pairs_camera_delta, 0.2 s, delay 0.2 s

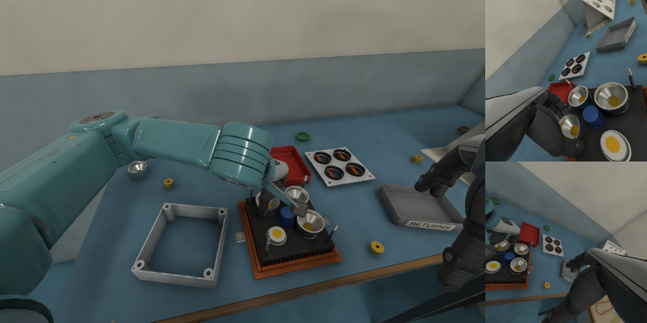R 208 65 212, 0 75 66, 46 -59 67, 96, tips 15 -12 123, 21 106 124, 4 106 125. L 62 85 443, 0 75 66, -48 58 -66, 51, tips 14 -12 125, 22 -78 125, 4 -79 125. Base. Camera 439, 0 -75 -66

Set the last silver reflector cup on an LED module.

R: position x=+0 y=+0 z=+0 | L: position x=-15 y=-16 z=-6 rotation rx=+0.0 ry=+1.1 rz=+1.0 grip=+12 thumb thumb_x=+1 thumb_y=+5 thumb_z=+0 index index_x=+0 index_y=-8 index_z=+0 middle middle_x=+0 middle_y=-7 middle_z=+0 | base forward=+0 left=+0 turn_left=+0.0
